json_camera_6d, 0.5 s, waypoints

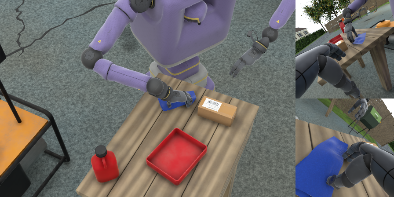R 139 30 1682, 10 64 76, 97 -24 7, 63, tips 30 1 105, 26 79 107, 7 79 107. L 414 -134 1735, -29 66 70, 61 -43 66, 83, tips 17 11 104, 26 -92 107, 7 -92 107. Camera 2112, -6 -65 -75
{"right": {"position": [0.139, 0.030, 1.682], "rotation": [-0.220, -0.728, 0.649, 0.970, -0.235, 0.066], "gripper": 0.063, "thumb": [0.030, 0.001, 0.105], "index": [0.026, 0.079, 0.107], "middle": [0.007, 0.079, 0.107]}, "left": {"position": [0.414, -0.134, 1.735], "rotation": [-0.736, -0.618, 0.276, 0.612, -0.432, 0.662], "gripper": 0.083, "thumb": [0.017, 0.011, 0.104], "index": [0.026, -0.092, 0.107], "middle": [0.007, -0.092, 0.107]}}

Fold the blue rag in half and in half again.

{"right": {"position": [0.136, 0.021, 1.677], "rotation": [-0.236, -0.717, 0.656, 0.967, -0.242, 0.083], "gripper": 0.063, "thumb": [0.028, 0.001, 0.105], "index": [0.026, 0.079, 0.107], "middle": [0.007, 0.079, 0.107]}, "left": {"position": [0.414, -0.134, 1.735], "rotation": [-0.736, -0.618, 0.276, 0.612, -0.432, 0.662], "gripper": 0.083, "thumb": [0.017, 0.011, 0.104], "index": [0.026, -0.092, 0.107], "middle": [0.007, -0.092, 0.107]}}
